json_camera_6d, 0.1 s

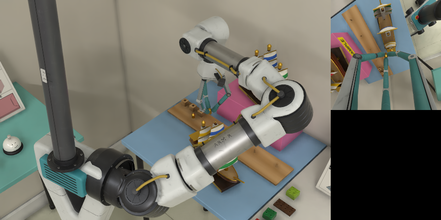R 144 -4 1520, 4 74 67, -98 -12 19, 10, tips 0 -11 199, 10 6 199, -10 6 199. Base. Camera 1230, -4 -75 -66
{"arm": {"position": [0.144, -0.004, 1.520], "rotation": [-0.218, 0.659, -0.719, -0.975, -0.115, 0.190], "gripper": 0.010, "thumb": [0.000, -0.011, 0.199], "index": [0.010, 0.006, 0.199], "middle": [-0.010, 0.006, 0.199]}, "base": [0.000, 0.000, 0.000]}

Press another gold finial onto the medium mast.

{"arm": {"position": [0.162, 0.002, 1.455], "rotation": [-0.352, 0.630, -0.692, -0.935, -0.200, 0.293], "gripper": 0.000, "thumb": [0.000, -0.004, 0.196], "index": [0.001, 0.001, 0.195], "middle": [0.000, -0.001, 0.195]}, "base": [0.000, 0.000, 0.000]}
